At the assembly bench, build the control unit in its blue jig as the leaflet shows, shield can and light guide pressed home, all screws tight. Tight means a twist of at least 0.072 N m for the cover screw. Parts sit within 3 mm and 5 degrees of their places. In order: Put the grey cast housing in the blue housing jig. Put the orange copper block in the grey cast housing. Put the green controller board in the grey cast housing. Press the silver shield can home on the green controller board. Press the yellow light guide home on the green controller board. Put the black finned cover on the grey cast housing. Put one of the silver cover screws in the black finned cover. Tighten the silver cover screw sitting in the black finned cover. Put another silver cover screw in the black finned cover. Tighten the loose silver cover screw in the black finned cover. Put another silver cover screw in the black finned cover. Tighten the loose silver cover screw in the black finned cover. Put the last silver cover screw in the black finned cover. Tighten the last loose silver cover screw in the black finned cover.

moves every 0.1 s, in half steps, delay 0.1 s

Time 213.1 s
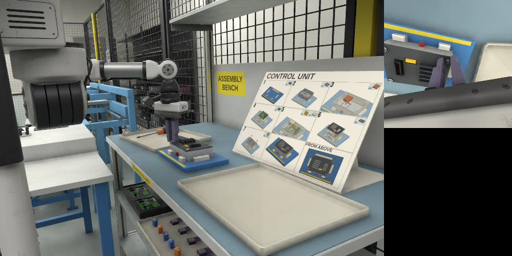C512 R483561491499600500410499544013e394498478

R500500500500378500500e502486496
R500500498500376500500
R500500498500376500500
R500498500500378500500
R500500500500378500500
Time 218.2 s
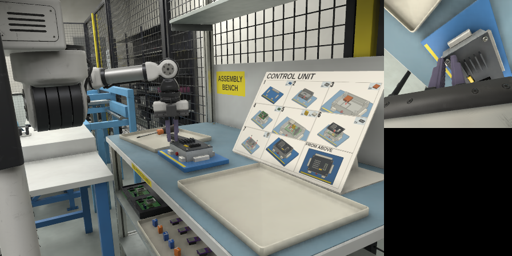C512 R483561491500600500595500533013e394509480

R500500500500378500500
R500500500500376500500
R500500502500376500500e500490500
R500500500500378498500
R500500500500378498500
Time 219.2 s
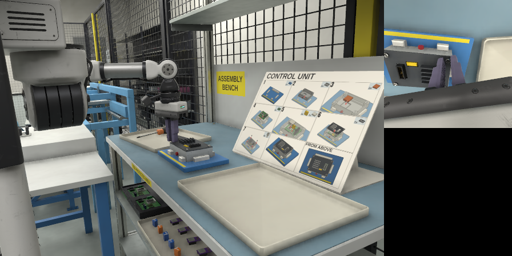C512 R483561491500600500415500553013e393500478

R500500500500378500500
R500498500500378500500e502482496
R500498500500376500500
R500500500500376500500
R498500500500378500500
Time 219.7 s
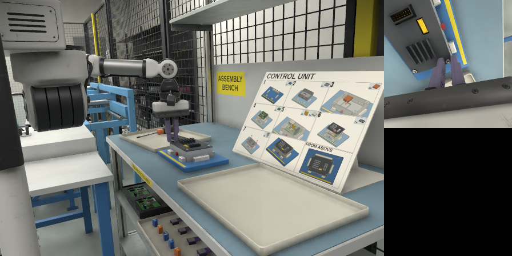C512 R483561491500600500416500446013e394494477

R498500500500378500500
R500500500500384500488e503476494
R500500500500420500500
R500500500500462500500
R502500500500488500500
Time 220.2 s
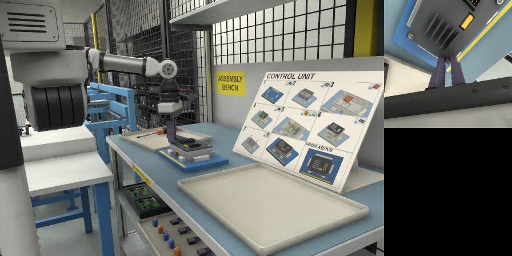C512 R483561491500600500481500402008e395489476

hold
hold
R500500500
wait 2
R502500500500550500500
R502502500500600500500
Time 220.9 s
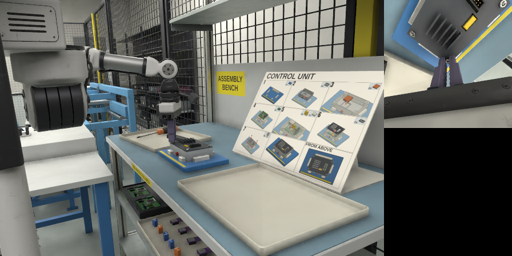C512 R483561491500600500469500405008e395490476

R502500500500620500500
R500500498500622500500
R502500498500622500500e495534508
R502502498500622500500
R502502498498622500500
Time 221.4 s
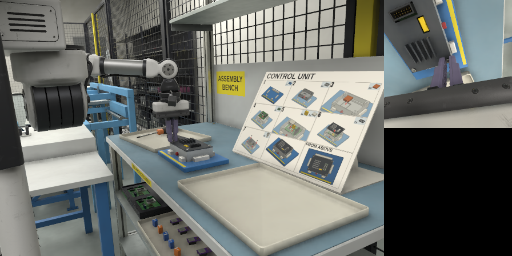C512 R483561491500600501401500485008e394497478

R500500498498622500500
R500500498498624500500
R500500498500624500500
R500502498500622500500
R500502500500622500500
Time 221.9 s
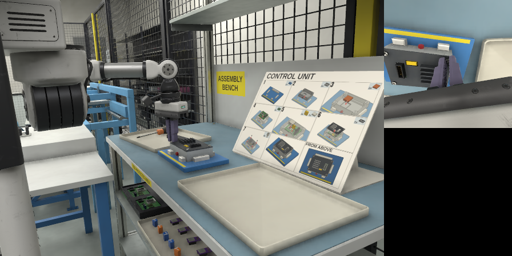C512 R483561491500600501444499583008e394502479

R500502500500622500500e500522502
R500502500500622502500
R500502500500622502500
R500502500500622500500
R500502500500622500500
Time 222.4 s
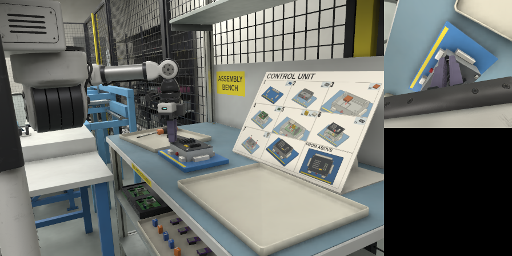C512 R483561490500600501550499586008e394507479

R500502500500624500500
R500504502500624502500
R500504502500622502500e504522504
R502504502500622500500
R502502500500622500500
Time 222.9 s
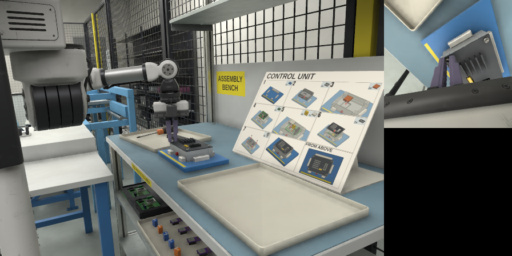C512 R483561491500600501600500492008e394511480

R500502500500622500500
R500502500500622500500
R500502498500622500500e500512500
R500500498500616500514
R502502498500580502505
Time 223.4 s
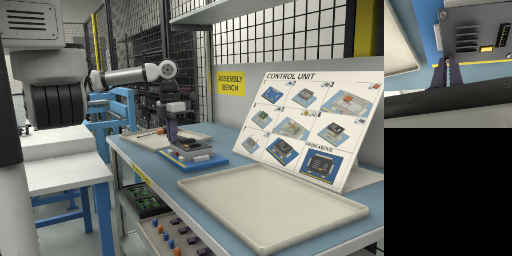C512 R483561491501600500537500407008e394514480

R502502500500530500500
R500500500500464500500
R498498500500408500500
R500498500500382500500e500494500
R500498502500378500500
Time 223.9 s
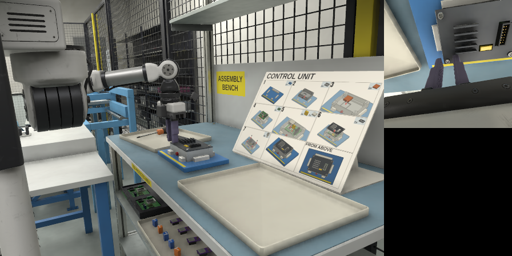C512 R483561491500600500570500429013e394513480

R500500502500378500500
R500500500500376500500
R500500500500376500500
R500500500500378500500
R500500498500378498500e496492498
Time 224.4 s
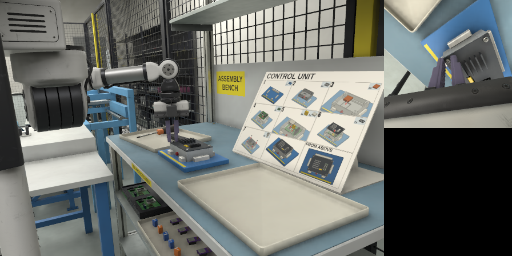C512 R483561491500600500594500533013e394509480

R500500498500378498500
R500500500500378500500
R500500500500378500500
R500500500500378500500
R500502500500378500500e496488498
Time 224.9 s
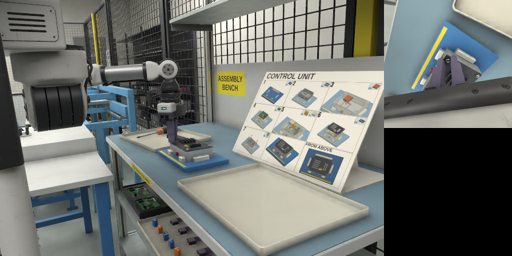C512 R483561490500600500512500599013e394505479

R500500502500376500500
R500500500500376500500
R498498500500378500500
R498500498500378500500e500488498
R500500500500378498500
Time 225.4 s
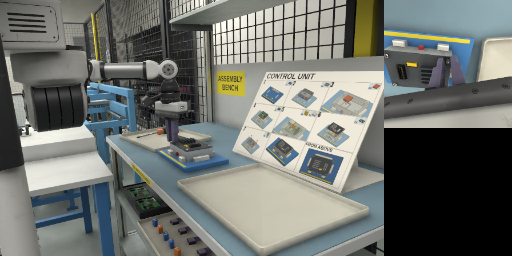C512 R483561491499600500415500553013e394501479

R500502500500378500500
R500500500500378500500
R500498500502378500500
R498498500500378500500
R500500500500378500500
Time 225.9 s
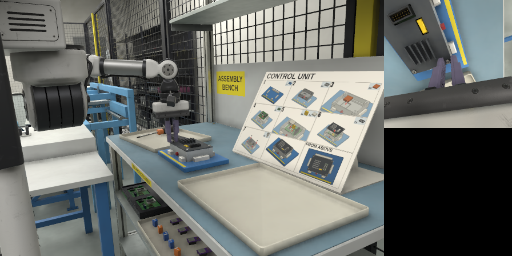C512 R483561490500600500415500447013e394494477

R502500500500376500500e504478496
R502502500500384500488
R500502500500422500500
R500500500500462500500
R500500500500486500500
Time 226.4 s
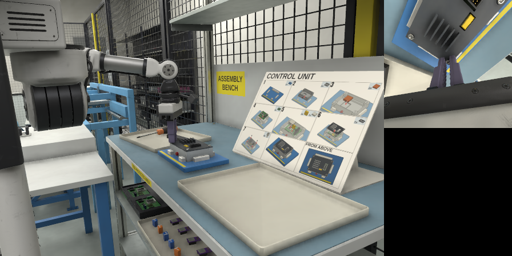C512 R483562491500600500481500402008e395490476

hold
hold
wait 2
R500500500500550500500
R500500498500600500500
R502500500500622500500
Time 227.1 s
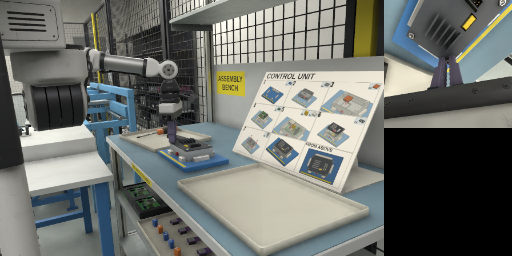C512 R483562491500600500460500409007e395491477

R502498500500622500500e499534508
R500498500500622500500
R500498498500622500500
R500500498500622500500
R500500498500622500500
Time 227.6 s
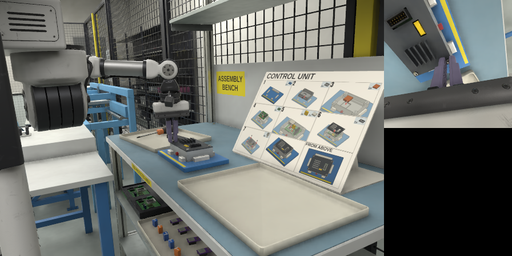C512 R483562491500600500400500496007e394499478

R500498498498624500500
R500498498498624500500
R500498498500622500500
R500500500500622500500e502526504
R500500500500622500500
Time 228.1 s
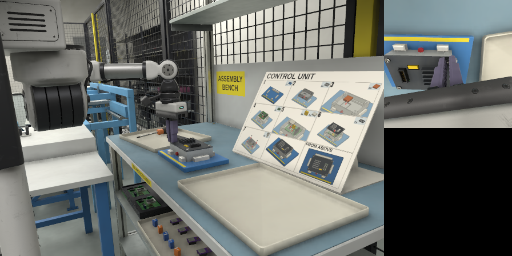C512 R483562490500600501454499589007e394504479

R500498500500622500500
R500498498500622500500
R500498498500622500500
R500500500500624500500
R500500500500624500500
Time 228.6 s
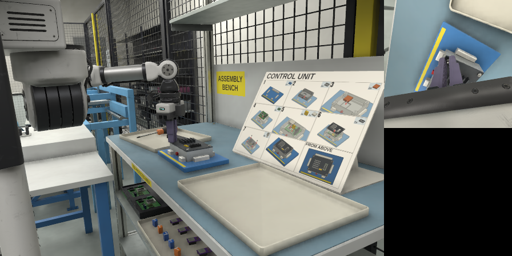C512 R483562490500600501560499580007e393508479

R500500500500622500500
R500500500500622502500e502516502
R500498498500622502500
R500498498500622500500
R500498498500622500500
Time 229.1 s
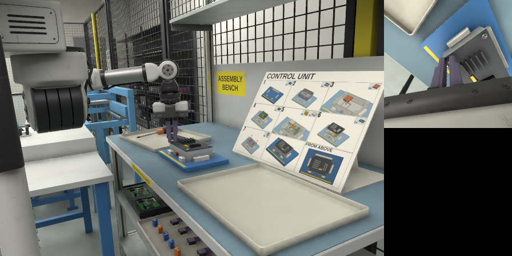C512 R483562490500600500598500481007e394512480

R500500498500622500500
R500500498500624500500
R500500498500616500515
R500500498500580500505
R500500498500530500500
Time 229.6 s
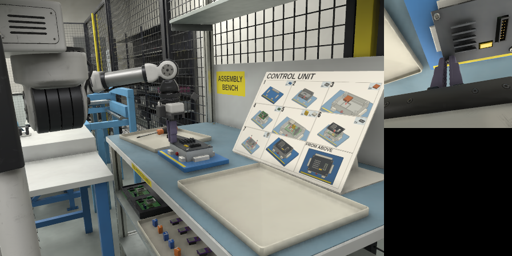C512 R483562491501600500530500405007e394514480

R502500500500464500500
R500500500500408500500
R500500500500382500500e502492500
R500500500500378500500
R500502500500378500500
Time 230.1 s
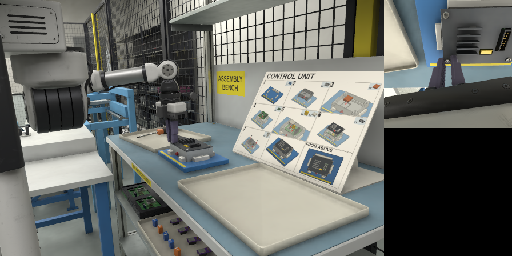C512 R483562490500600501578500437012e394512480

R500502502500376500500
R500500502500376500500e498494500
R500498500500378498500
R500498500500378498500
R500500500500378500500
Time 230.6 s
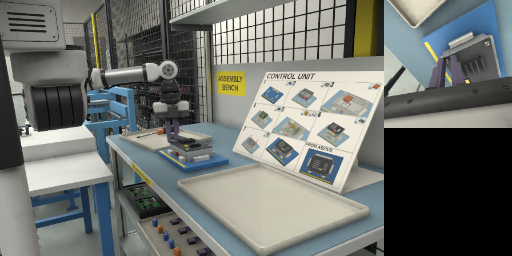C512 R483562490500600501590499543012e394510480

R500500502500378500500
R500500500500378500500
R500498500500376498500
R500500500500378498500
R498500500500378500500e498490498
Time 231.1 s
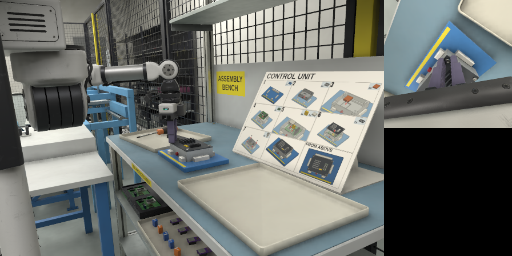C512 R483562491500600501500499600012e394505479

R500500498500378500500
R502500498500378498500
R500500498500378498500
R498498498500376500500
R498500500500376500500
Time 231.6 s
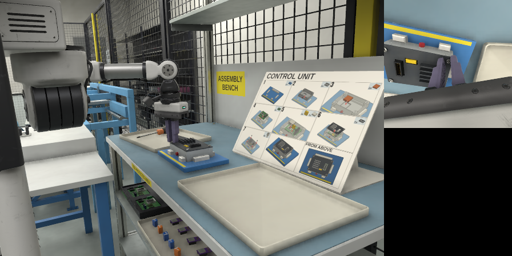C512 R483562490500600500410500544012e394500478

R500500500500378500500e504484498
R500498500500378500500
R500498500500378500500
R500500502500378500500
R500500502500378500500
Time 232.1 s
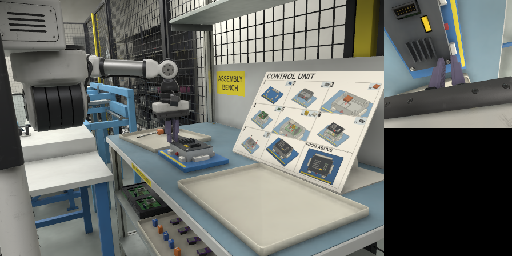C512 R483561490500600500422500438012e394494477

R500500500500384498488
R500500500500420500500
R500500500500462500500e500498500
R500500498500488500500
hold
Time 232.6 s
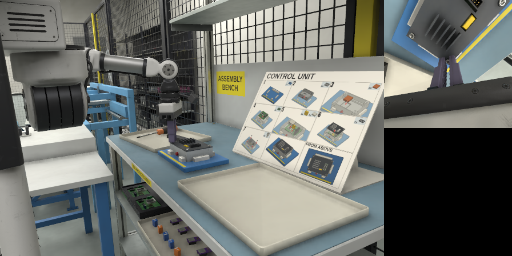C512 R483561491500600500482500402008e395491477

hold
hold
hold
R500500500498544500500
R500500500498588500500
R502500498500606500500
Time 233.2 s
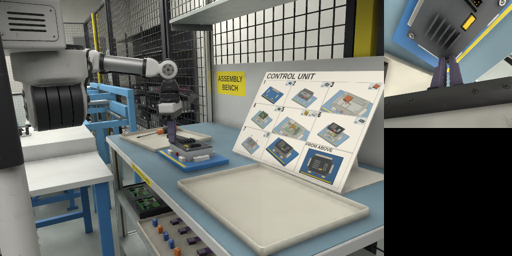C512 R483561491500600500463500407007e394493477

R502500498500608500500
R502500498500608500500
R502500498500608500500
R502500498500606500500e499530506
R502502498498606500500
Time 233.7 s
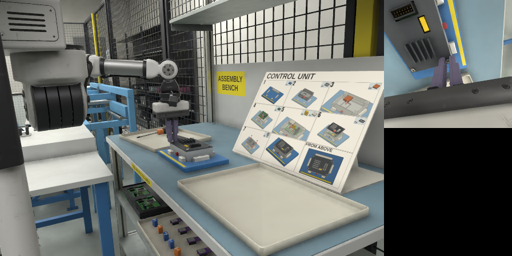C512 R483562491499600500402499480007e394498478

R502500498498608500500
R502500498500608498500
R502500498500608498500
R502500498498608500500
R502500498498606500500
